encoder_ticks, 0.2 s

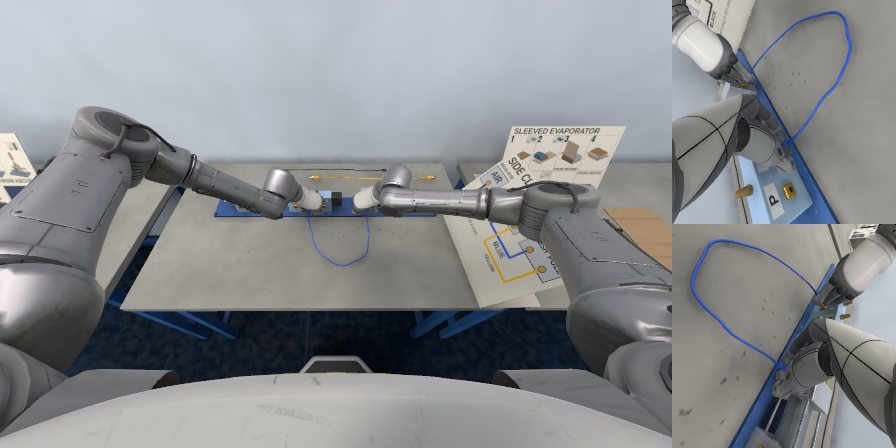R joints 58 42 -83 93 57 -39 -25, 677 -118 50, 37 -23 -90, 4 97 -23, 0, tips 18 40 123, 19 62 123, 7 48 68, -11 46 60. L joints 80 39 -119 91 41 -15 13, 675 104 50, 38 23 -90, -4 97 23, 0, tips 18 -41 122, 19 -64 124, 7 -49 67, -11 -47 60. Torso joints 843. Base. Head 0 53. Camera 129 0 713, 60 0 -80, 0 -100 0
2712,2529,1107,3104,2696,1599,1765,0,18,40,123,19,62,123,7,48,68,-11,46,60,2955,2497,691,3087,2512,1877,2196,0,18,-41,122,19,-64,124,7,-49,67,-11,-47,60,843,0,0,2048,2048,2654

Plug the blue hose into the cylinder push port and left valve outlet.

2718,2517,1102,3094,2662,1582,1773,0,23,71,104,25,37,106,7,48,68,-11,46,60,2961,2484,687,3079,2505,1849,2198,0,24,-70,106,25,-36,106,7,-48,67,-11,-47,60,843,0,0,2048,2048,2654
